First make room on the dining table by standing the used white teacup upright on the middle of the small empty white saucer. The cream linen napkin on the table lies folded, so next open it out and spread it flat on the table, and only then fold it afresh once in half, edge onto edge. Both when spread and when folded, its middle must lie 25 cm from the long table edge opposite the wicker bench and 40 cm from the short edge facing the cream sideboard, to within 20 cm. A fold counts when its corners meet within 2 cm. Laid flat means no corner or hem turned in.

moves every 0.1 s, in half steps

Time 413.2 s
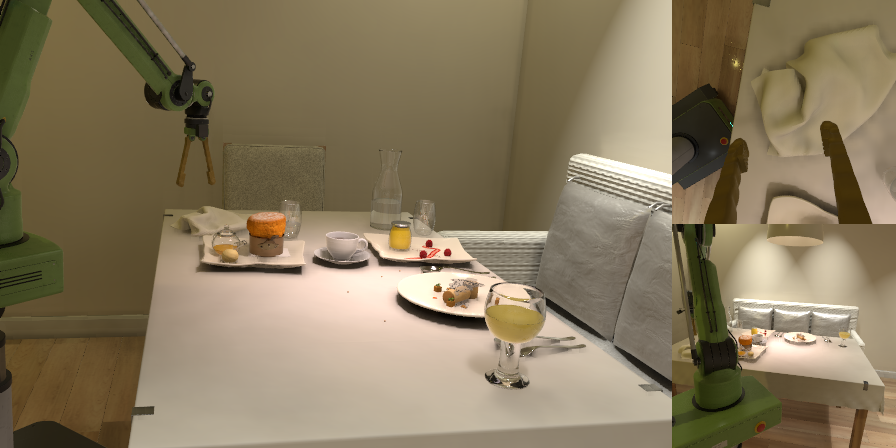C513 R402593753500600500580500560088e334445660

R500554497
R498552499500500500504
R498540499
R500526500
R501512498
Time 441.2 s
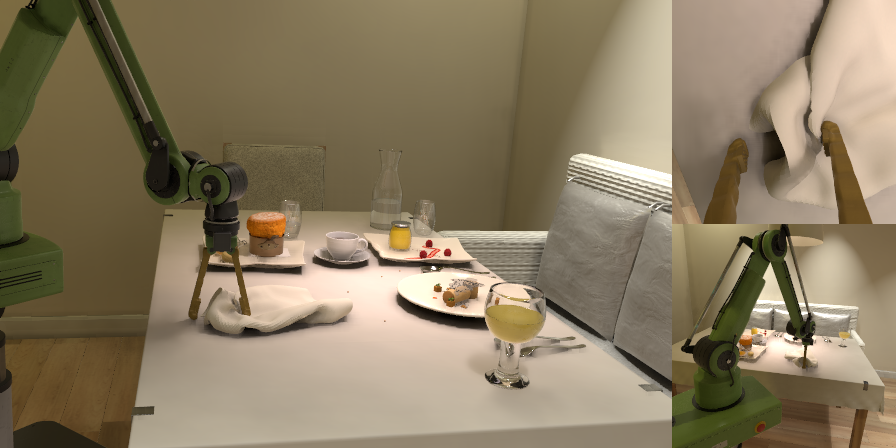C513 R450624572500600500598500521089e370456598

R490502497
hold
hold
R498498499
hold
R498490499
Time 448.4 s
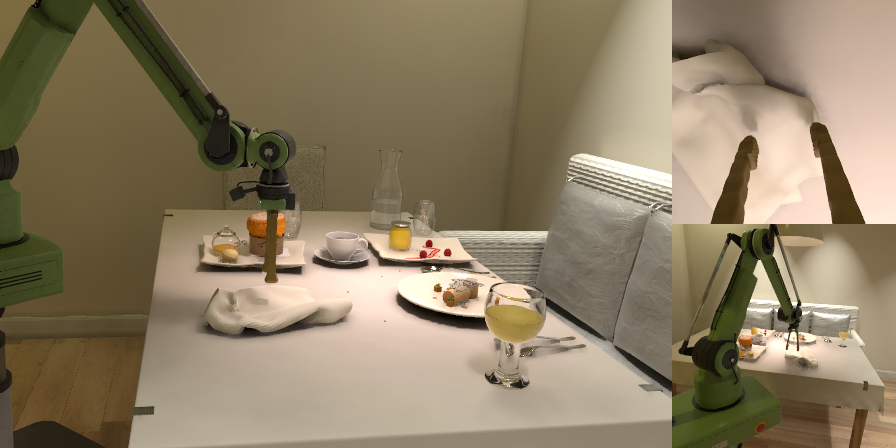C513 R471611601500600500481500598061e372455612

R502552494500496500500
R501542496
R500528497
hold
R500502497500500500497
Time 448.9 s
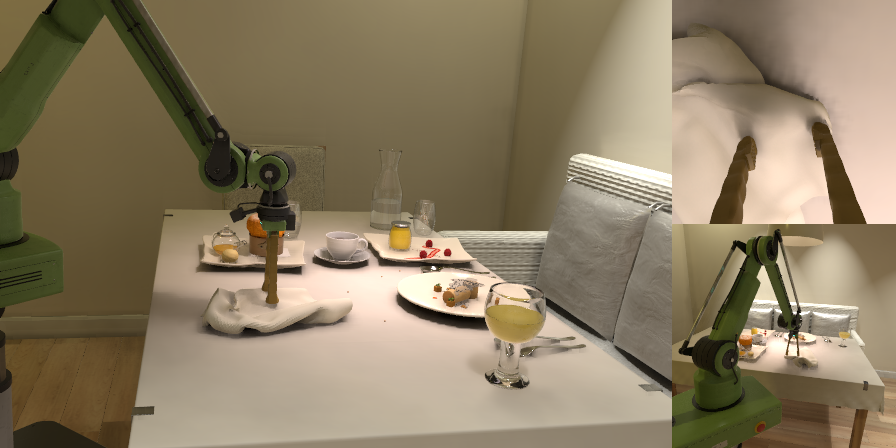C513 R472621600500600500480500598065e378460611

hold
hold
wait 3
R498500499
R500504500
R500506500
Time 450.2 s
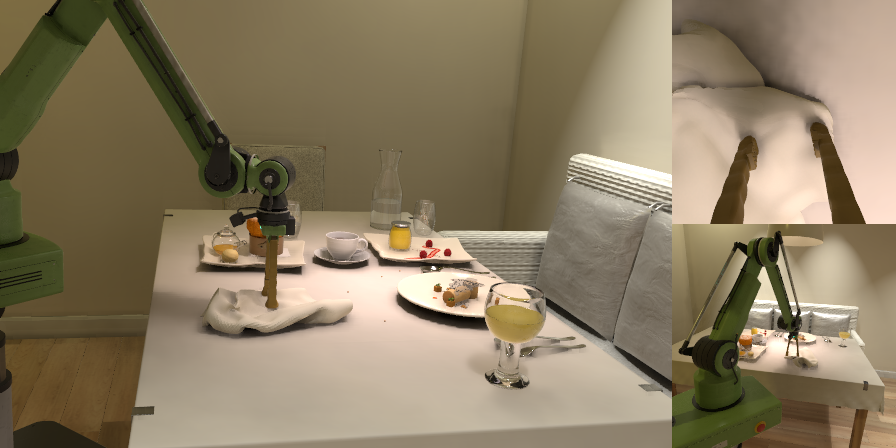C513 R472623600500600500480500598062e380461611

R501508498
R498498499
hold
hold
R501500498
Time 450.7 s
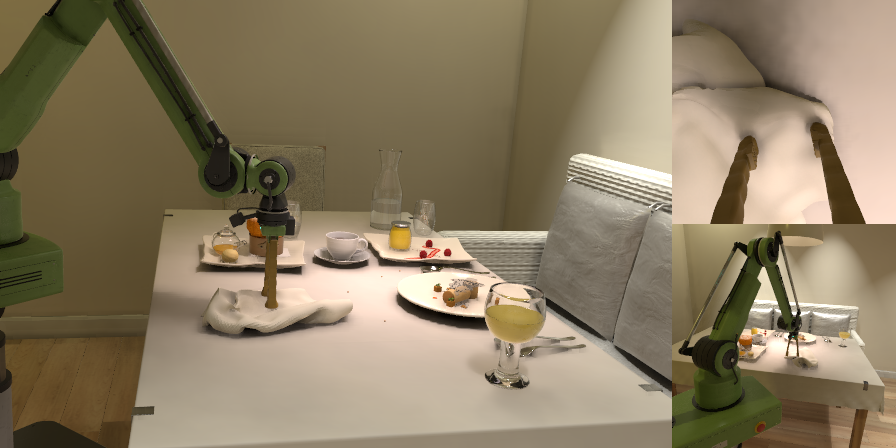C513 R472624600500600499480500598062e380461611

hold
hold
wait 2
R500502497500498500496
hold
hold
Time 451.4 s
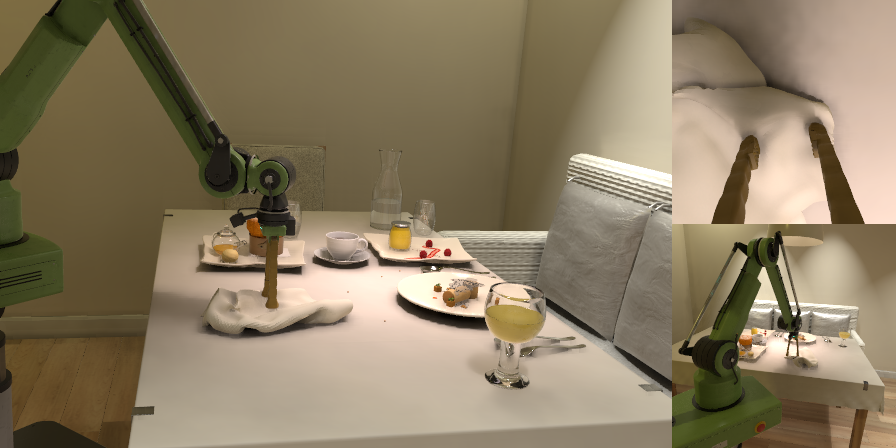C513 R472624600500600499479501598058e380461611

R500504500501500498497
hold
hold
R500502500502500501497
R500504500502500501497
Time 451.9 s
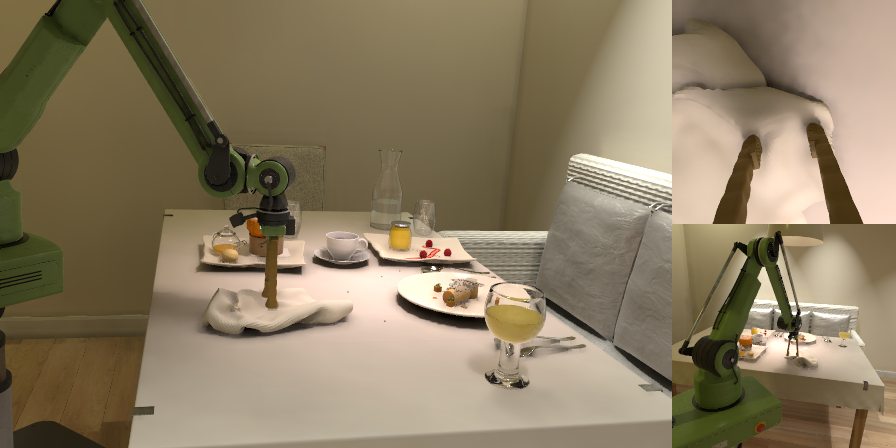C513 R472624600500600499479501598053e380461611

R500504500502500501494
hold
R500504500503500500500
hold
R498504499503500500494
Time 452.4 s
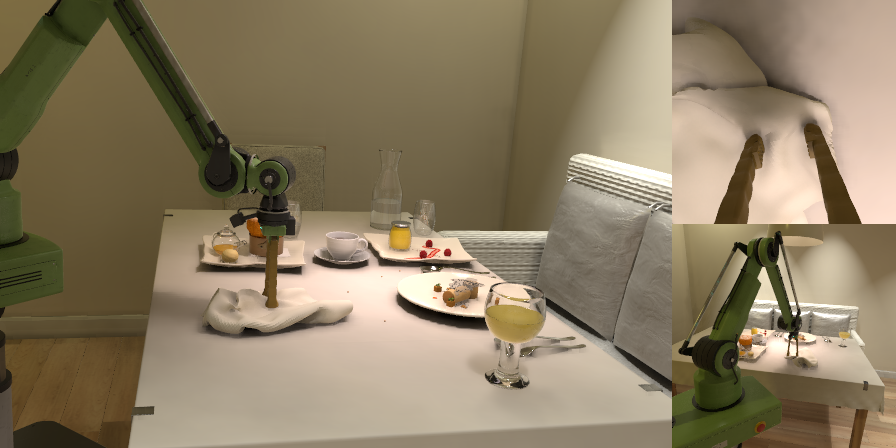C513 R472623600500600499479501598046e380461611

hold
R500504500
R500502500
R500504500502500501495
hold
hold
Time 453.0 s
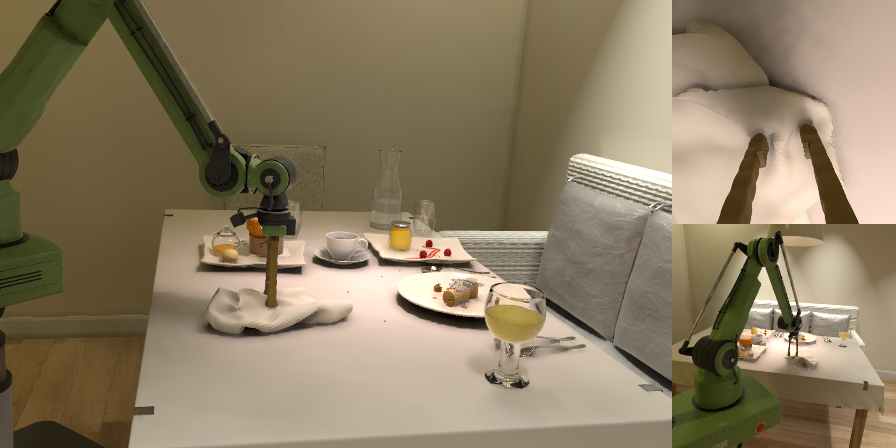C513 R472623600500600499479501598038e380461611

hold
R500502500503500500494
hold
R498504499
hold
R498504499502500501495
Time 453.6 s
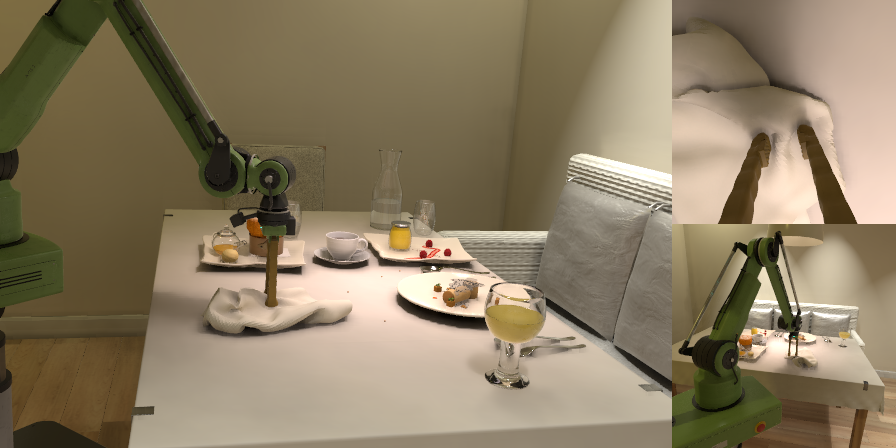C513 R472623599500600499479501598032e380461610

hold
R500504500503500500497
hold
R498502499500500500497
hold
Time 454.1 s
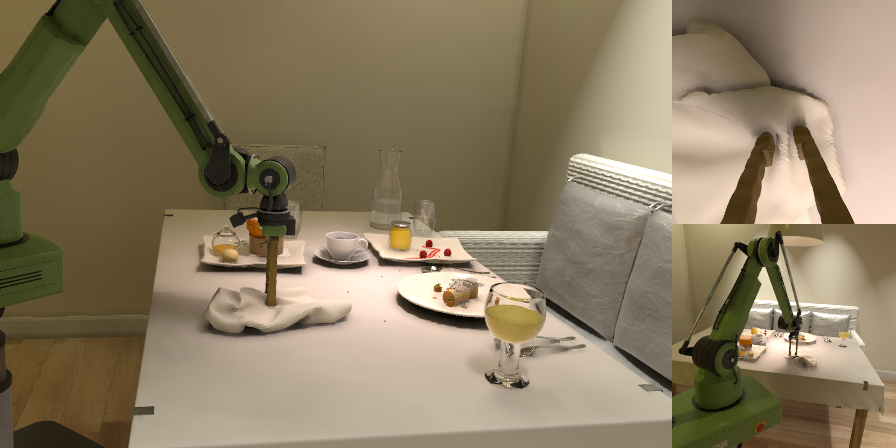C513 R472623599500600499479501598022e380461610

R498504499
R498504499503500500497
hold
hold
R500502500502500501497
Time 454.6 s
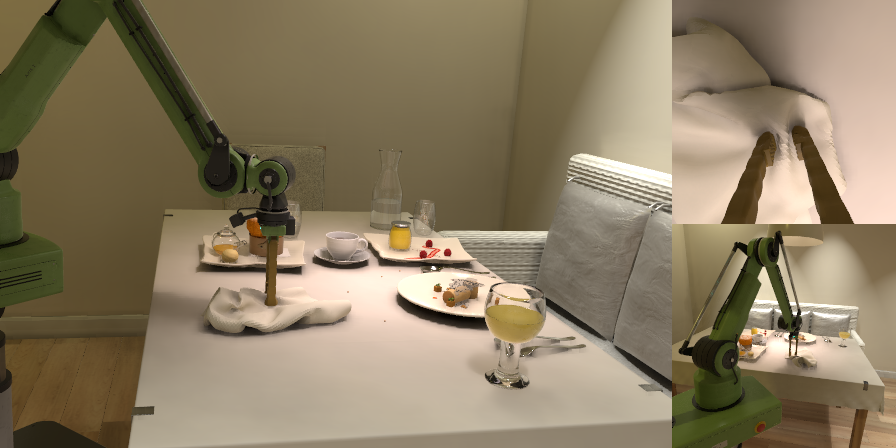C513 R472623599500600499479501598020e380461610

hold
R498504499
hold
R500504497500500500495
hold
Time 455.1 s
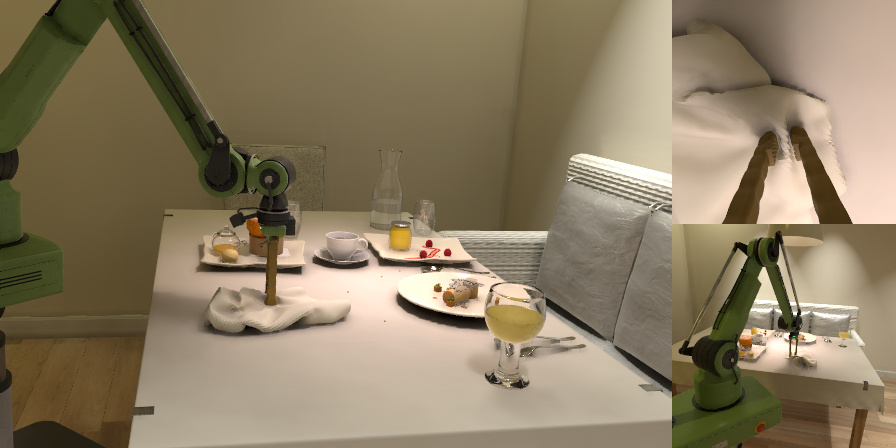C513 R472623599500600499479501598012e380461610

R500502500502500501497
hold
R500504500501500498495
R498504499
hold
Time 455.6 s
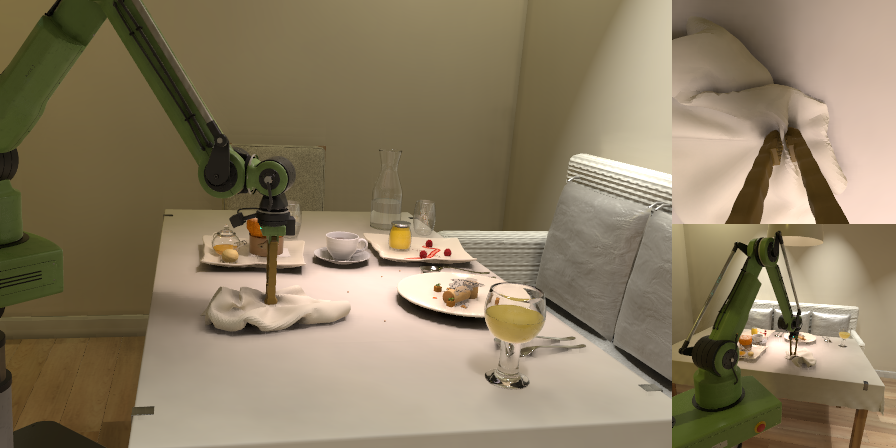C513 R472623599501600499480501598002e380461610

hold
R500504497
hold
R500502497
hold
R500504497
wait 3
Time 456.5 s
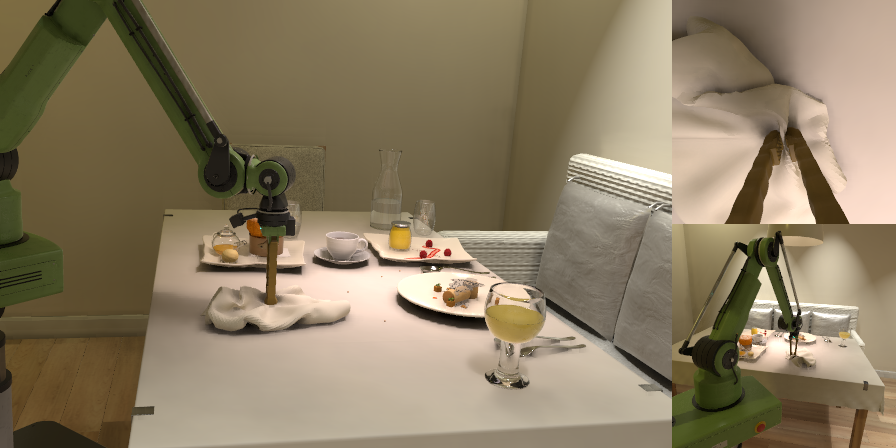C513 R472623599500600499480501598001e380461610

hold
hold
hold
hold
hold
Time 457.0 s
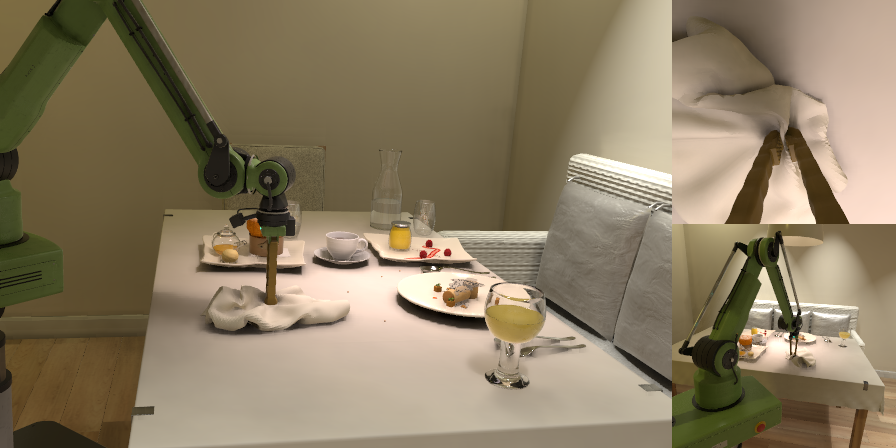C513 R472623599500600500480501598001e380461610

hold
hold
hold
hold
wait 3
R498504499
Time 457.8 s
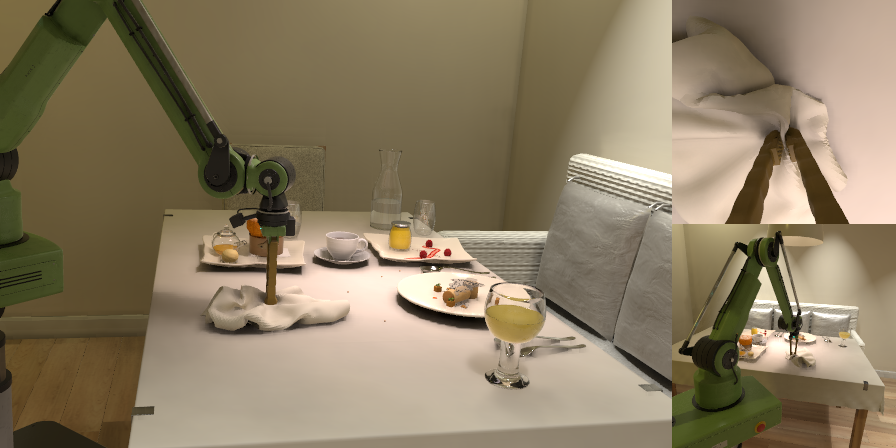C513 R472623599500600500480500598002e380461610

hold
hold
hold
hold
hold
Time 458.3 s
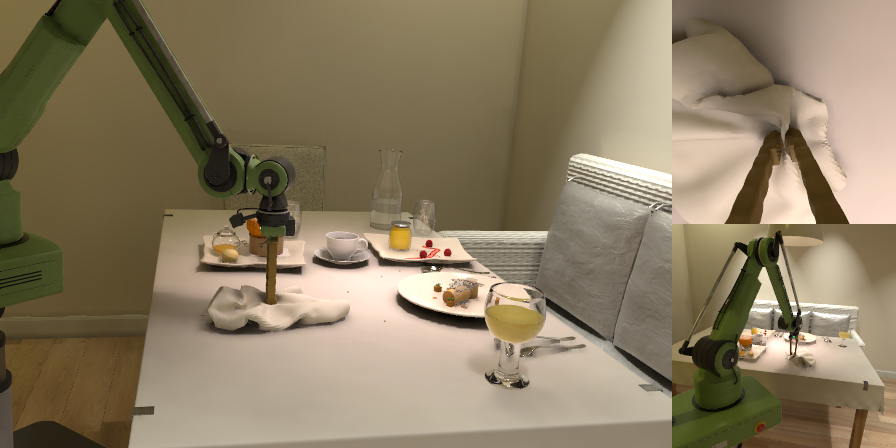C513 R472623599500600500480500598001e380461610

hold
R500502497
hold
R500504497
hold
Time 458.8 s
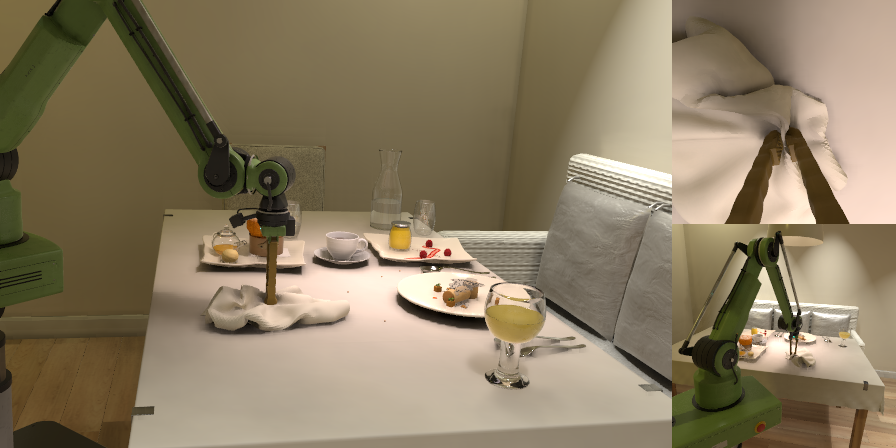C513 R472623599500600500480500598001e380461610

hold
hold
hold
hold
R500502497
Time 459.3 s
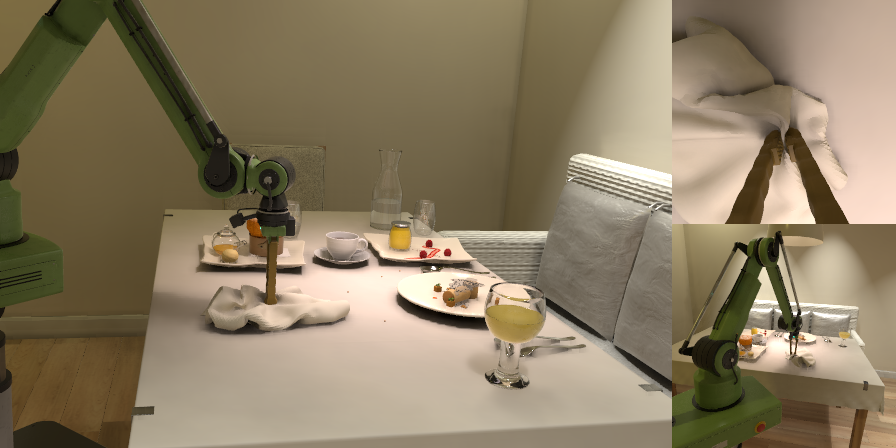C513 R472623599500600500480500598003e380461610

hold
R500504497
hold
hold
hold
hold
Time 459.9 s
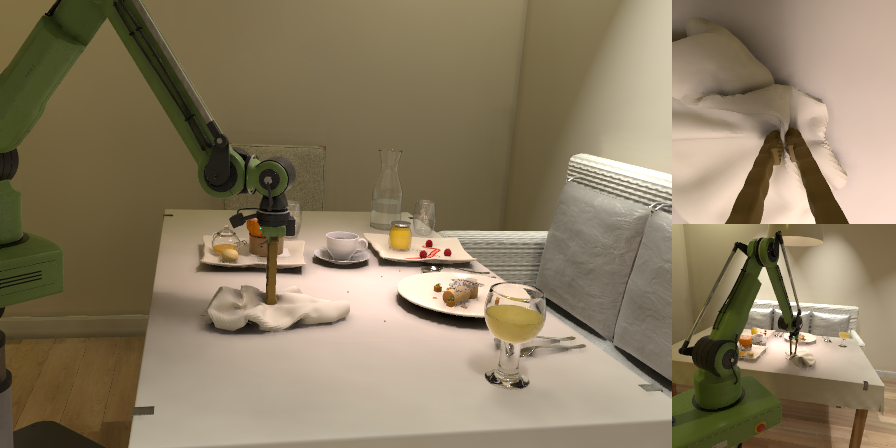C513 R472623599500600500480500598003e380461610

hold
R500502497
hold
R500504497
hold
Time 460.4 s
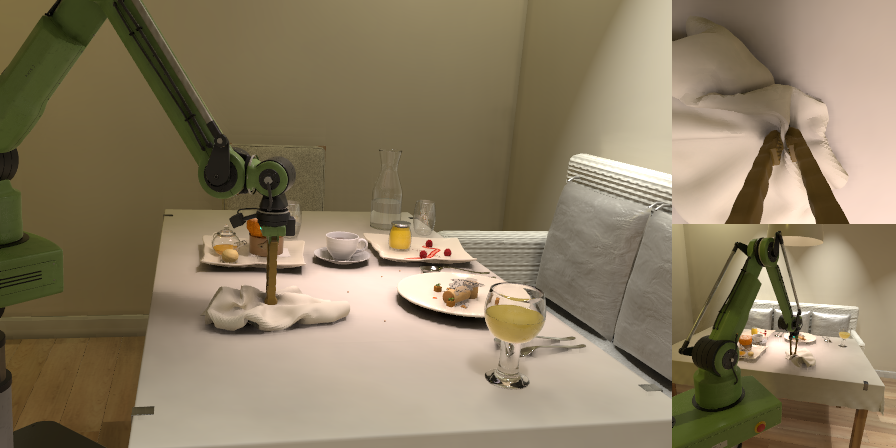C513 R472623599500600500480500598001e380461610

hold
hold
hold
hold
hold
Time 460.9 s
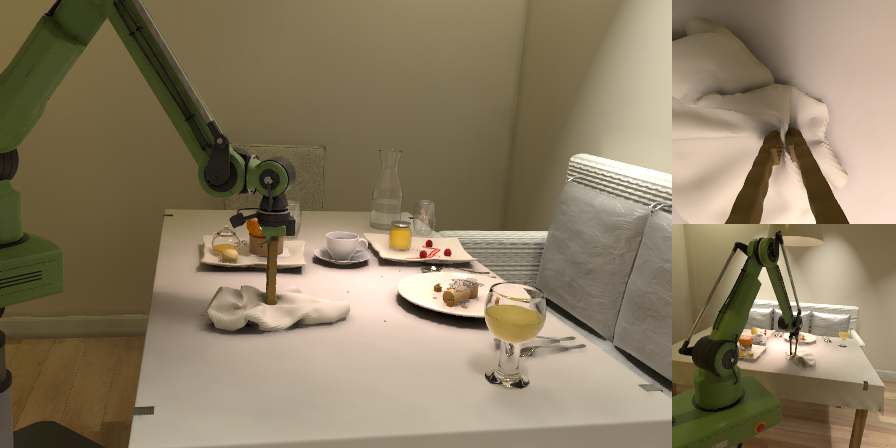C513 R472623599500600500480500598001e380461610

hold
hold
hold
hold
hold
